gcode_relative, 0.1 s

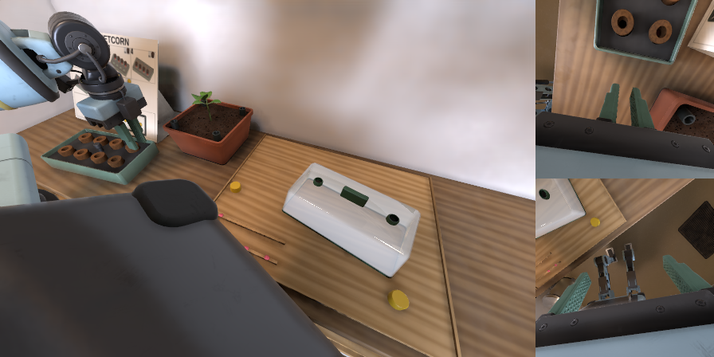R 339 -136 271, 0 0 -100, 0 -100 0, 110. L 234 565 116, -3 6 -100, 88 48 0, 18. Base. Head 46 48. Camera 194 57 409, 47 48 -74, 72 -70 0

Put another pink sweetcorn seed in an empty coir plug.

T2 G91 G1 X13.1 Y-16.6 Z0.1 A-0.5 B0.1 C-0.2 S18.1
